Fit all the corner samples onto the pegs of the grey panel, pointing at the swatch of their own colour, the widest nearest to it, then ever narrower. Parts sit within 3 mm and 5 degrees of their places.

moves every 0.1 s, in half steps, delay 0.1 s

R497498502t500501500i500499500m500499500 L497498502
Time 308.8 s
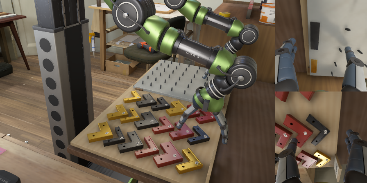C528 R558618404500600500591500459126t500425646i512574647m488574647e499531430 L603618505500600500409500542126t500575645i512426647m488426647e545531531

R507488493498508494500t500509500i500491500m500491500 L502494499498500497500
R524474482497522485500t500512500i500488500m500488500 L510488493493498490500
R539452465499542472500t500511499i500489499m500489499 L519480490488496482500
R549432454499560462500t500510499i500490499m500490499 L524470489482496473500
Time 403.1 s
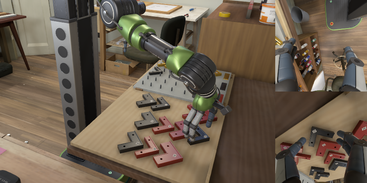C528 R556617405500600500425500434083t500450645i512550647m488550646e487536454 L499615594520596481424527559126t500575645i512426647m488426647e434534642

hold
hold
Re500506500 L498506501e500506500
R499496503e497520502 L498514501e500516500
Re494536506 L498526501e500528500
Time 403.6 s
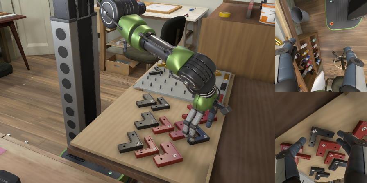C528 R556617405500600500425500434083t500450645i512550647m488550646e487536455 L499615593520596481424527559126t500575645i512426647m488426647e434534642

Re493546507 L499534503e499536498
R498498501e493550507 L499538503e499540498
Re496546505 L499536503e499540498
R500500500e497538502 L498530501e500534500
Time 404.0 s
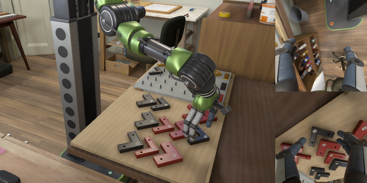C528 R556617405500600500425500434083t500450645i512550647m488550646e486543456 L500621594520596481424527559126t500575645i512426647m488426647e434540642

Re498524501 L498520501e500522500
hold
hold
hold
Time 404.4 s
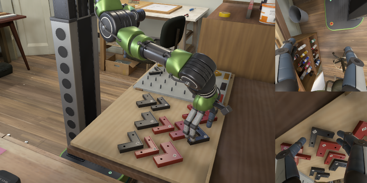C528 R557617405500600500425500434083t500450645i512550647m488550646e486548456 L500624594520596481424527559126t500575645i512426647m488426647e434544642

R497506502
R494512502
R494522502
R496526501
R498524501
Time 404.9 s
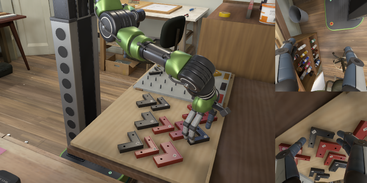C528 R556619405500600500425500434083t500450645i512550647m488550646e485548456 L500624594520596481424527559126t500575645i512426647m488426647e434544642

R498520501
hold
hold
hold
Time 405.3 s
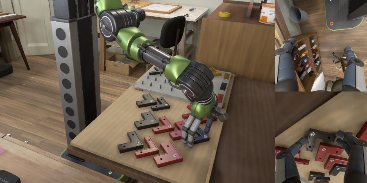C528 R556623405500600500425500434083t500450645i512550647m488550646e486547456 L500624594520596481424527559126t500575645i512426647m488426647e434544642

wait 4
R497498502
hold
hold
hold
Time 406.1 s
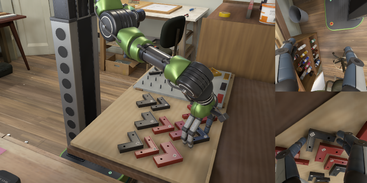C528 R556623405500600500425500434083t500450645i512550647m488550646e486547456 L500624594520596481424527559126t500575645i512426647m488426647e434544642

Rt500504500i500496500m500495500
R499500503t500505500i500490500m500489500
Rt500505500i500495500m500494500
Rt500505500i500495500m500495500
Rt500501500i500499500m500499500
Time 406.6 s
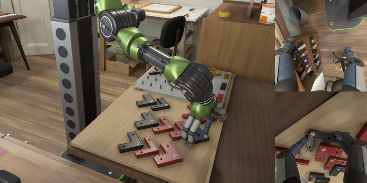C528 R556623405500600500425500434071t500455645i512543647m488543646e486547456 L500624594520596481424527559126t500575645i512426647m488426647e434544642

Rt500504500i500497500m500496500
R498498501t500507500i500495500m500493500
hold
Rt500507500i500495500m500492500
R498494501t500507500
R498480501
R499464506m500491499
R495444525
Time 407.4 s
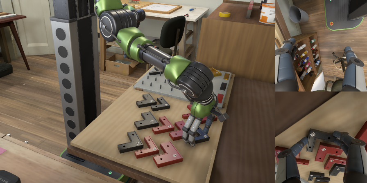C528 R556622405500600500425500434068t500456646i512539647m488542647e486547456 L500624594520596481424527559126t500575645i512426647m488426647e434544642

R489436553
R481446589
R477464618
R474484636
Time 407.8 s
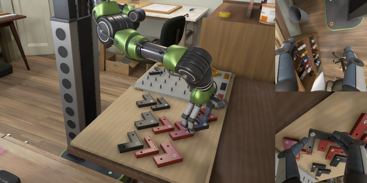C528 R555613412500600499425500434068t500456646i512539647m488542647e481554463 L500624593520596481424527559126t500575645i512426647m488426647e434544642

R475494641
R478500638
R480500635
R480502635
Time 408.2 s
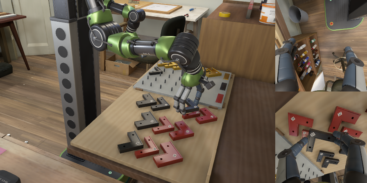C528 R551611434500600499425499434068t500456646i512539647m488542647e472564479 L500624594520596481424527559126t500575645i512426647m488426647e434544642

R479502636
R475502638
R475500638502500499500
R477500637
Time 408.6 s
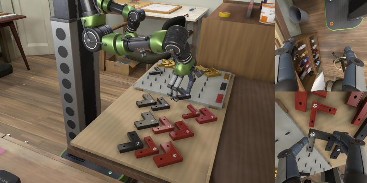C528 R548611457500600499425499434068t500456646i512539647m488542647e462569491 L500624594520596481424527559126t500575645i512426647m488426647e434544642

R480500635
R479500633
R479500633
R479500633
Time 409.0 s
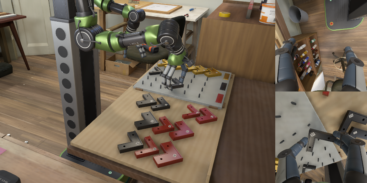C528 R544612481500600499425499434068t500456646i512539647m488542647e452572500 L499624594520596481424527559126t500575645i512426647m488426647e434544642

R478500634
R477500632
R475502631
R478502620
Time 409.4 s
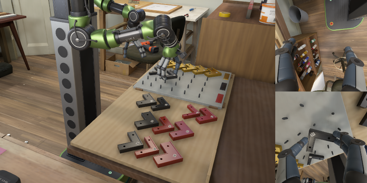C528 R541612503500600499425499434068t500456646i512539647m488542647e444572503 L499624594520596481424527559126t500575645i512426647m488426647e434544642

R482504605
R487508578
R490510554
R495508529
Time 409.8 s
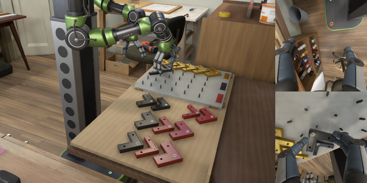C528 R538612522500600499425500434068t500456646i512539647m488542647e440572503 L499624594520596481424527559126t500575645i512426647m488426647e434544642

hold
hold
hold
hold
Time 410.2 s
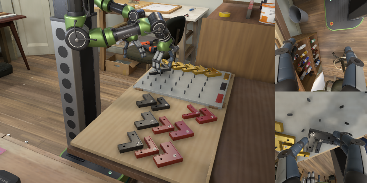C528 R537613526500600500425500434068t500456646i512539647m488542647e440572502 L499624594520596481424527559126t500575645i512426647m488426647e434544642

hold
hold
R499500498
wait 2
R499502498
R500506500
R500510500
R500516500
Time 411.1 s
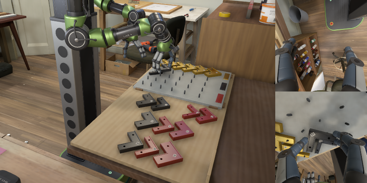C528 R537614526500600500425500434068t500456646i512539647m488542647e440572503 L499624594520596481424527559126t500575645i512426647m488426647e434544642

R498520501
R497524499
R500526500
R500524500
